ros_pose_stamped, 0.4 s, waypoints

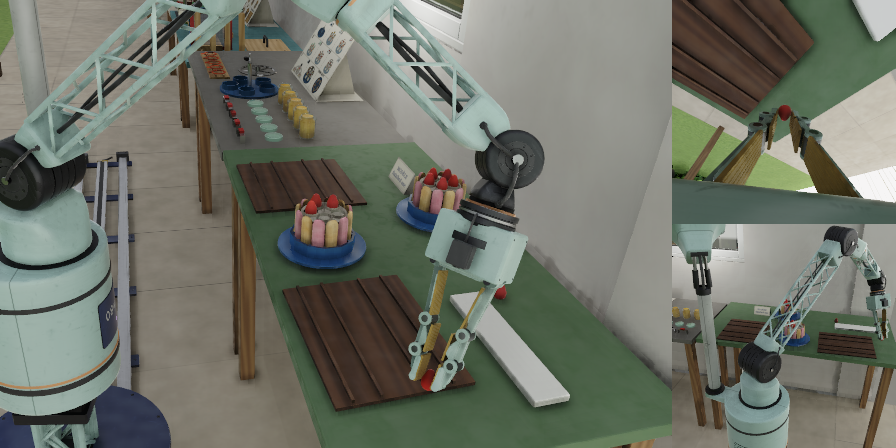R 735 -465 89, -28 -32 -91, 74 -68 1, 25. Base. Camera 478 -1209 743, 11 87 -47, 99 -9 7
pose: {position: {x: 0.7346, y: -0.4645, z: 0.0889}, orientation: {x: 0.894, y: 0.393, z: -0.197, w: 0.090}}
gripper: {position: 0.0247}
base: {forward: 0.0000, left: 0.0000, turn_left: 0.000}

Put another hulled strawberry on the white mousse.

pose: {position: {x: 0.6946, y: -0.3103, z: 0.1254}, orientation: {x: 0.847, y: 0.483, z: -0.203, w: 0.095}}
gripper: {position: 0.0227}
base: {forward: 0.0000, left: -0.0001, turn_left: 0.000}
